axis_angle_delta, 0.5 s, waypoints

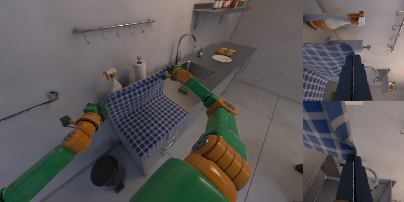R 502 -555 1181, 84 -47 -27, 22 -16 96, 2. L 508 -131 1180, 74 -64 -20, 17 -11 98, 2. Head -42 45. Camera 115 -58 1502, 52 -47 -71, -67 -74 0

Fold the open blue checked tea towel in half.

right position: 5.0 0.5 8.6; rotation: -0.52 -0.85 -0.06 7.9; gripper: 0.2
left position: 4.7 0.1 8.4; rotation: -0.68 -0.53 0.51 7.8; gripper: 0.3
head: 0.1 -0.1
